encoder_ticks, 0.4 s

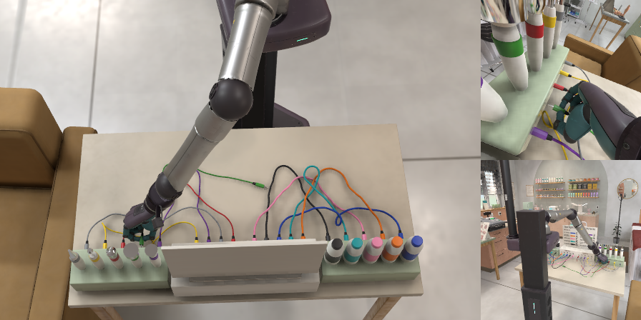R joints 26 92 -27 67 48 -4 42, 488 -452 828, 36 0 -93, -21 -98 -8, 0, tips 18 36 106, 19 56 108, 7 45 63, -11 43 56, -22 42 51. Torso joints 918. Base. Camera 1149 -285 2581, -44 8 -90, 22 98 -1
2339,3099,1739,2814,2592,1999,2531,0,18,36,106,19,56,108,7,45,63,-11,43,56,-22,42,51,918,0,0,2048

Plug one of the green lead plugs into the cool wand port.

2368,3088,1768,2797,2568,2019,2516,0,20,52,96,22,39,97,7,45,62,-11,43,56,-22,42,51,918,0,0,2048
